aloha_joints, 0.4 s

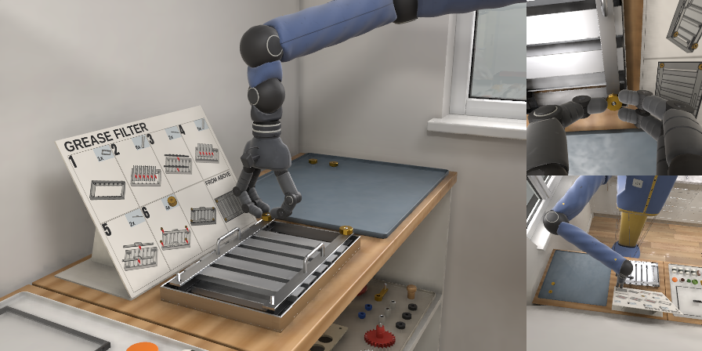R joints 84 24 -101 98 -78 -8 166, 728 -41 46, 0 0 -100, 100 -5 0, 15, tips 0 -22 159, 15 15 160, -15 17 160. Torso joints 844. Base. Camera 56 973 488, 54 -80 -28, -83 -56 -1
[1.459, 0.424, -1.760, 1.715, -1.356, -0.142, 2.906, 0.10, 0.000, -0.022, 0.159, 0.015, 0.015, 0.160, -0.015, 0.017, 0.160, 0.844, 0.000, 0.000, 0.000]

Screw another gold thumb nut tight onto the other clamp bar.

[1.517, 0.422, -1.826, 1.731, -1.308, -0.101, 2.919, 0.18, 0.000, -0.027, 0.158, 0.015, 0.024, 0.160, -0.015, 0.023, 0.160, 0.846, 0.000, 0.000, 0.000]
